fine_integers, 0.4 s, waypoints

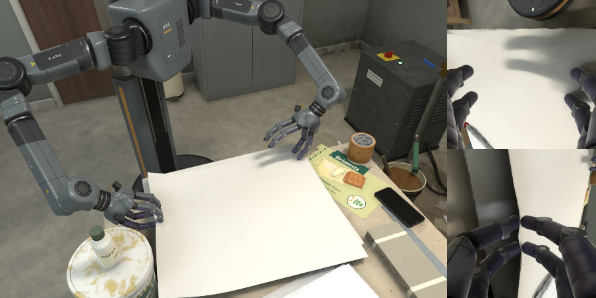R 373 -550 90, 50 52 -70, 50 48 72, 0, tips 22 -10 175, 22 8 174, -22 9 174, -22 -9 174. L 629 -65 97, -44 -45 -78, 55 55 -63, 140, tips 22 80 176, 22 -80 176, -22 -80 176, -22 80 176. Camera 925 -1021 967, -38 64 -66, 88 47 -5
37289,-54988,8976,10242,24508,10466,0,2206,-1000,17480,2211,832,17423,-2211,867,17380,-2211,-901,17395,62950,-6485,9684,-10451,-25393,9038,14038,2232,8005,17581,2211,-7954,17596,-2211,-7955,17596,-2211,7989,17630

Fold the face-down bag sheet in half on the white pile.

39166,-52471,15779,10195,24532,10132,0,2212,-114,17096,2211,-583,16802,-2211,-422,16814,-2211,517,16761,60190,-5809,9575,-10375,-25273,9135,14096,2229,7895,17582,2211,-7915,17618,-2211,-7916,17617,-2211,8318,17487
